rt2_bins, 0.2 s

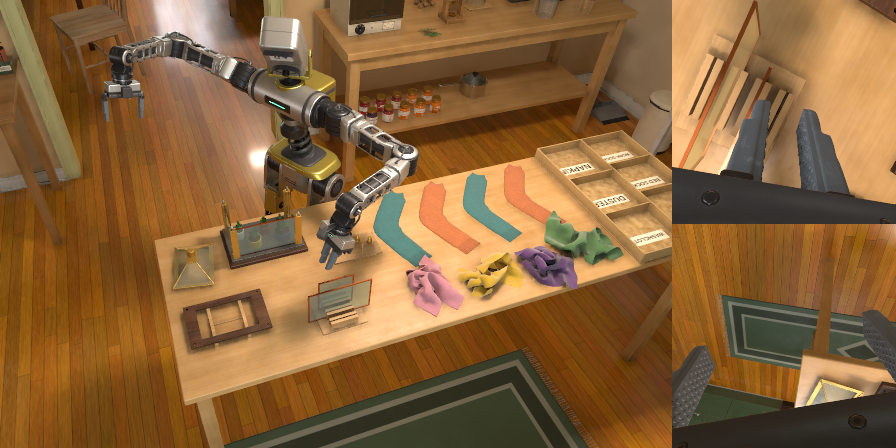R 445 -429 316, 28 9 -96, -93 27 -25, 110. L 455 493 195, 33 -11 -94, -30 -95 1, 22. Base. Camera 1357 1179 1449, -58 -42 -69, -61 79 3

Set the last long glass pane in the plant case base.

0 128 128 128 128 128 128 0 126 161 111 126 120 101 205 128 128 128
